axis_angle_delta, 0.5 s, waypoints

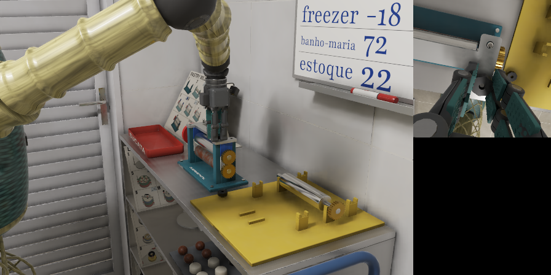R 725 -149 177, 0 0 -100, -18 -98 0, 23. Base. Camera 88 -1170 546, 48 82 -30, 86 -51 -2

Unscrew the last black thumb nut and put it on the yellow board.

position: 0.1 0.1 0.0; rotation: 0.00 0.00 1.00 60.2; gripper: 1.4
base: 0.0 0.0 0.0
